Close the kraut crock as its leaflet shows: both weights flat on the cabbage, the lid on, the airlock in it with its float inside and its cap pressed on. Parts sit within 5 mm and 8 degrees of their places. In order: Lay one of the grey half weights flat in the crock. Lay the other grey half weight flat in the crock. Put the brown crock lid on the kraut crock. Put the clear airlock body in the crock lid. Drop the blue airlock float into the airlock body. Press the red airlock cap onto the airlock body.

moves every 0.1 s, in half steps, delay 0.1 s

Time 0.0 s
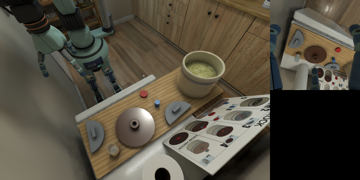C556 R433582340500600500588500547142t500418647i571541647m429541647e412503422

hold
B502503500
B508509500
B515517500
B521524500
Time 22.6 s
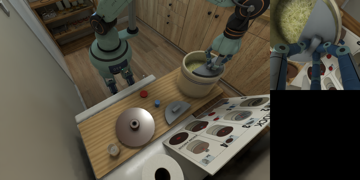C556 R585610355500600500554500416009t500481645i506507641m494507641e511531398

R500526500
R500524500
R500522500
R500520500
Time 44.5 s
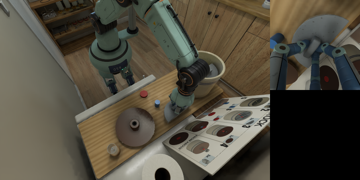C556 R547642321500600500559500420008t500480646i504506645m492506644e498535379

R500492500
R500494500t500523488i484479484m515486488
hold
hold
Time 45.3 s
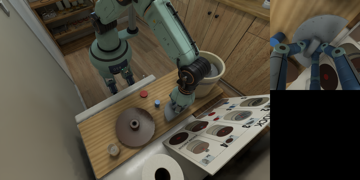C556 R547641321500600500559500420008t500480646i503505645m492506644e498535379

R499470502
R498462501
R499454502
R502450501t500524487i486479484m513487489
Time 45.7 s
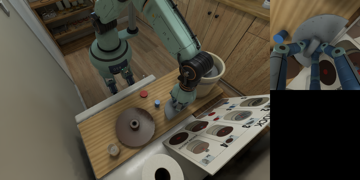C556 R546634322500600500559500420008t500479646i504505645m492505644e496531381

R502440501
R499434502
R499428504
R502426509500502500500i487478485m512487490
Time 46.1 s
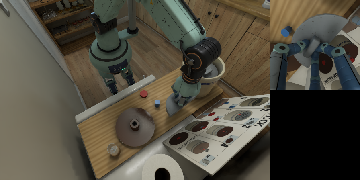C556 R547621322500600500559500420008t500479646i504505645m492505644e493527385

R509428519
R517434530
R525450544502502501500
R530466556
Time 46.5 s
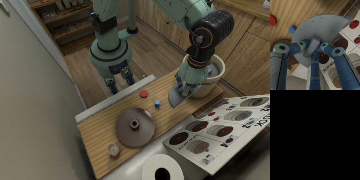C556 R549606327500600500559500419008t500479646i504505645m492505644e492522390

R532480563500502500500
R534490563500502500500
R534494563t500525486i488478485m511487491
R536496564502502501500
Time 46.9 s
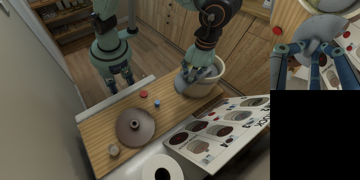C556 R556603339500600500557500418008t500479646i504505645m492505644e493519395

R537496562
R537494562500502500500
R533494559
R531496559500502500500
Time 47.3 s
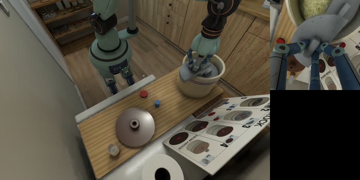C556 R564603352500600500556500417008t500479646i504505645m492505644e495518401

R529498552
R527496545i488478486m510486491
R524496540502502499500
R521496535
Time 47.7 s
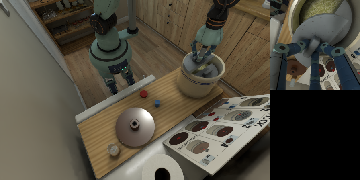C556 R571603364500600499555500417008t500479646i504505645m492505644e498517405

R515496527
R513496520
R509496513500500500500
R504496507
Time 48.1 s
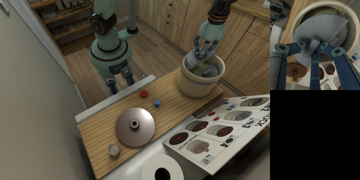C556 R575602370500600500555500416008t500479646i504505646m492505644e499517407

R501496504
hold
Rt500525485i489479486m509486491
hold
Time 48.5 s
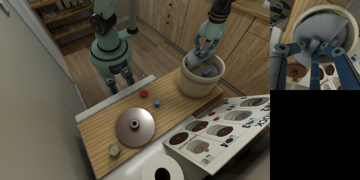C556 R575602371500600500555500416008t500479646i504505646m492505644e499517407

hold
R500498500
R500500500
R500504500
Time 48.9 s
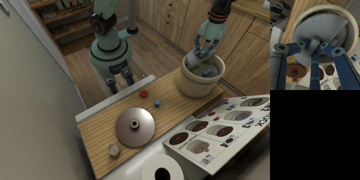C556 R576603371500600500555500416008t500479646i504505645m492505644e500517407

R500506500i489479487m508485492
R500510500500498500500
R500512500
R501516498500498500500
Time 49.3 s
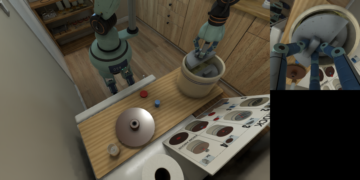C556 R576605371500600500555500417009t500479646i504504645m491504644e500518407

R501520498
R500524500
R500526500
R498526499500498500500
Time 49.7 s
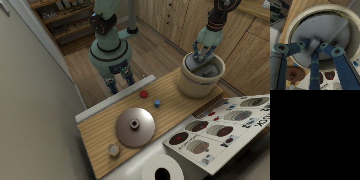C556 R576611371500600500556500417009t500479646i503504645m491504644e502519406

R498526499
R500524500
R500522500
R500518500
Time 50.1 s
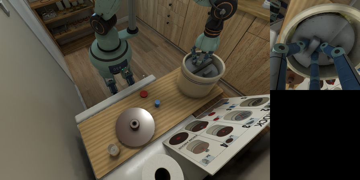C556 R576617371500600500557500418009t500479646i503504645m491504644e503520405

R498516499
R498512501
R498508501
R499504502t500526485i490480488m508485492
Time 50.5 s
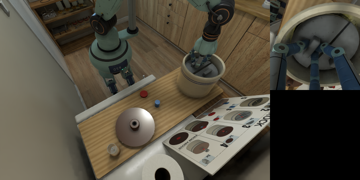C556 R576621371500600500557500418009t500479646i503504645m491504644e504522404

R500502500
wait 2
R500502500t500514494i493492495m505494497
Rt500499500i499500500m501500500
Rt500498500i502501500m498501500
Rt500496500i504501500m496501500
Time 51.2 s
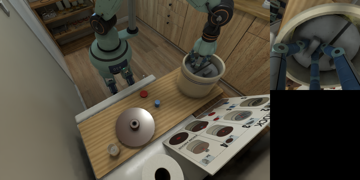C556 R576621371500600500557500418012t500476646i504506646m490506645e504522404

Rt500491500i515507500m489506501
Rt500489500i522509500m487507501
Rt500489500i522509499m490506501
Rt500492500i511504500
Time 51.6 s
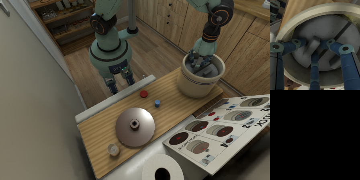C556 R576621371500600500557500418035t500469646i519512646m480511646e504522404

Rt500494501i501501501
Ri497499501m499501501
Rm499501501
Rt500497501
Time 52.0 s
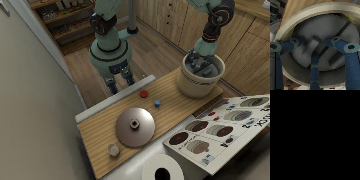C556 R576621370500600500557500417044t500465646i525514646m477513646e505522404

hold
Rt500498501
hold
Rt500499500
hold
Rt500499500m499501500
Rt500499500
Rt500500501
hold
Rm499500501
R500500500t500506499
R500496500t500507498i494496498m506496498
R499488502t500514495i484491494m516490493
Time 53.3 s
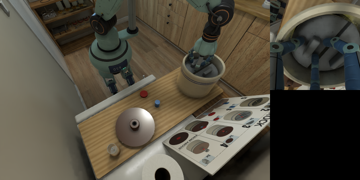C556 R576621371500600500556500417041t500469647i524514646m476514647e504522404

R499474502t500517494i479488490m521488489
R498460499t500498502i506503502m494503502
R497450497500502500500i514507506m486508506
R489448489500504500500t500490503i517509506m484509506
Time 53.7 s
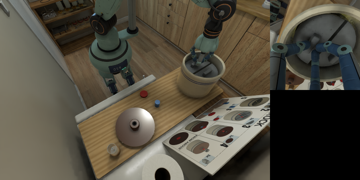C556 R575614371500600500556500417020t500478645i514508643m486508643e502519406

R471452471500510500500t500496501i507504502
R450462455500518500500t500497500i504502500m496502500
R436480445500522500500t500498500i502501500m498501500
R429494441499524502500t500497500i503502500m497502500
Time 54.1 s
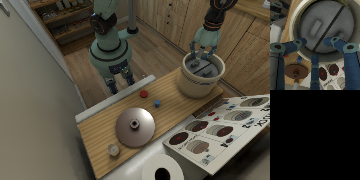C556 R568605364501600500548500412042t500471647i525514647m475514646e494515405

R430498439499526502500
R428498437500526500500t500496500i503502500m497502500
R428500438500526500500
R427502440499526502500t500496500i503502500m497502500
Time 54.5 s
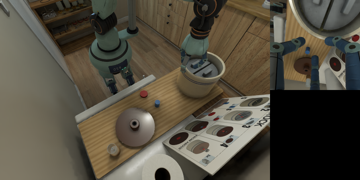C556 R552605350501600500530500405050t500467647i528516647m472516647e487513402

R429502441499524502500
R430502439499524502500t500497500i503502500m497502500
R430502437499524502500
R433502436500524500500t500497500i503501500m497501500
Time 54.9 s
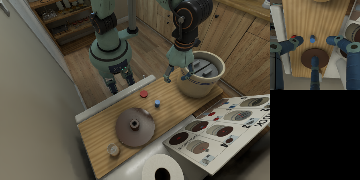C556 R536605337500600500512500401057t500463647i531518647m469518647e482512398

R431506435500524500500i502501500m498501500
R430512439499524502500t500498500i502501500m498501500
R429520443498522501500
R432528446498518501500t500498500i502501500m498501500
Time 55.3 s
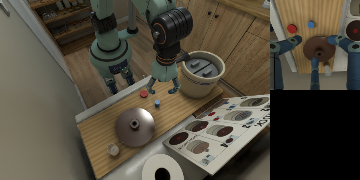C556 R522607325500600501495501400062t500461647i534519647m467519647e479514393

R430534445499518502500
R431538443500518500500m498501500
R431538443498516499500t500499500i501501500
R435542449498516501500t500499500i501501500
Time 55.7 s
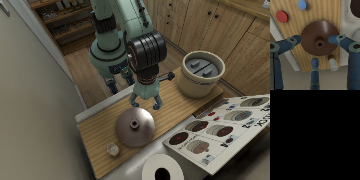C556 R505615311501600501480501402065t500459647i535520647m465520647e474518384

R444552455499514502500
R461558468500510500500
R478562481
R491558493
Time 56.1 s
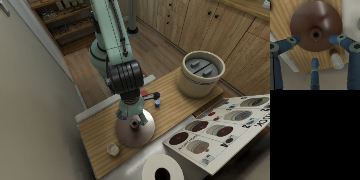C556 R494626303500600501471501404067t500459647i536521647m464521647e472524376

R498548499
R500536500
R500524500
R499514502
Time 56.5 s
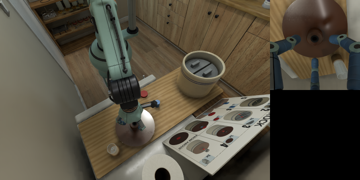C556 R493635302500600501471501404067t500459647i536521647m464521647e473527373

hold
R500502500
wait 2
R500502500
R500506500
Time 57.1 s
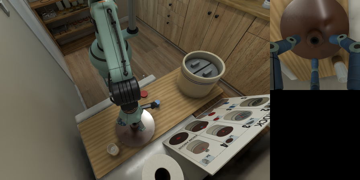C556 R493637303500600500471500404067t500459647i536521647m464521647e473528373

R499512502
R501516502
R501520502
R500524500
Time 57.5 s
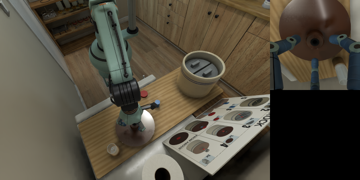C556 R493640303500600500471500404067t500459647i536521647m464521647e474529372

R500526500
R500526500
R500522500
R500518500
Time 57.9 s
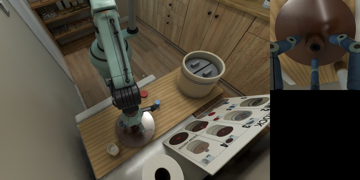C556 R493645303500600500471501404067t500459647i536521647m464521647e474531370

R500512500
R500508500
hold
hold
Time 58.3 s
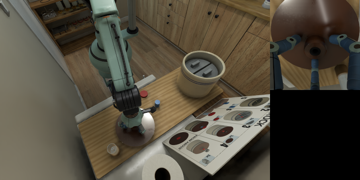C556 R493648303500600500471500404067t500459647i536521647m464521647e474532369

hold
Rt500505500i495497500m504498500
hold
Rt500505500m504498500
Rt500505500i495497500m504497500
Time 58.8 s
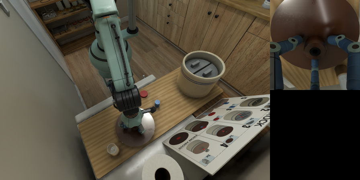C556 R493648303500600500471500404059t500463647i532519647m467519647e474532369

Rt500505500i495497500m504497500
Rt500505500i495497500m504497500
Rt500505500i495497500m505498500
Rt500505500i495497500m505498500
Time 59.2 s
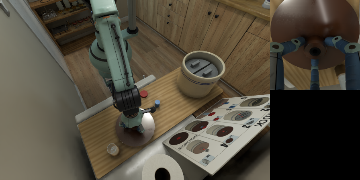C556 R493648303500600500471500404047t500469647i527516647m472516647e474532369

Rt500503500i499500500m505498500
Rt500500499i500500499m504497500
Rt500502499i497498498m501499499
Rt500512496i484490494m512493495
Rt500522491i473484486m523486487
Rt500528487i467481480m531482481
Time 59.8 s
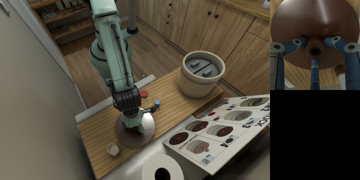C556 R493648303500600500471500404041t500471646i525514646m477514646e474532369

hold
Rt500526488m529483482
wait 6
R500496500
R500492500
R500488500
R500482500
R502476501
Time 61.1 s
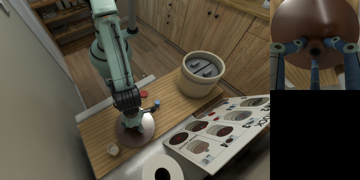C556 R493647303500600500471500404039t500472646i524515646m477513646e474532369

R502470501
R500458500
R499454502
R501452502
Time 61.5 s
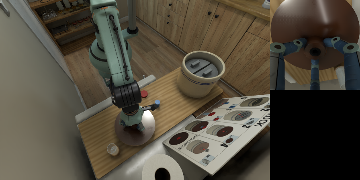C556 R494641303500600500471500404039t500472646i524515646m477513646e474529371

R503450503
R505446504i469480481m530483482
R509440507
R517440513
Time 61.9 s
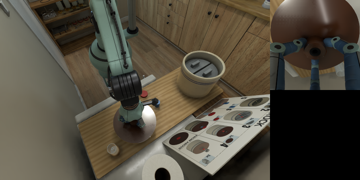C556 R495630303500600500471500404039t500472646i524514646m477514646e473525375

R528440520
R538444529
R545452533
R548458536
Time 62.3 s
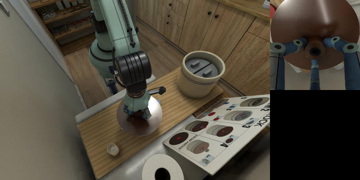C556 R503618309500600500471500404039t500472646i524514646m477514646e474519383

R551460539
R553458542
R551458541
R551460541
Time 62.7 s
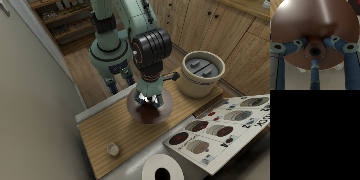C556 R513611317500600500471500404039t500472646i524514646m477514646e476516388

R553462542
R553464542
R555466542
R555470540
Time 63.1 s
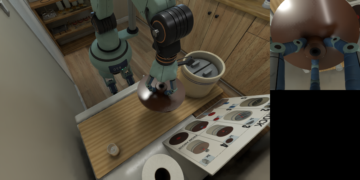C556 R526603327500600500471500404039t500472646i524514646m477514646e479513395

R559474541
R557480541
R561484542
R559490543
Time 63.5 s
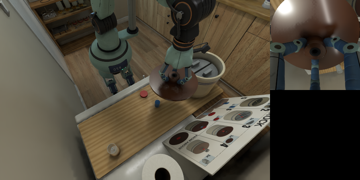C556 R540599336500600500471500404039t500472646i524514646m477514646e483513398

R557494543
R557496543
R560496546
R560496546
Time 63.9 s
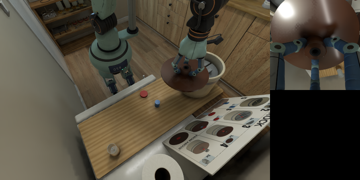C556 R553599345500600500471500404039t500472646i524514646m477514646e489514400

R559496543
R555496540
R553496540
R552496537
